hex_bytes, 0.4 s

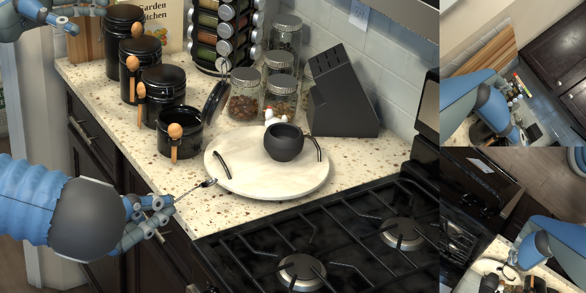R -68 938 1193, 84 -5 55, 4 100 2, 0, tips 26 64 198, 30 85 200, 11 71 102, -19 69 90. L -290 716 1664, 97 1 -22, -22 9 -97, 154, tips 26 17 196, 37 -167 199, 7 -168 200, -22 -169 194. Camera 1891, 3 55 84, 100 -5 0

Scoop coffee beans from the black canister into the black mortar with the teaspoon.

7C27BB8147D37E17FFFFC800800800800800800800800800800800800800800800800800800000800800800800800800800800800800800800
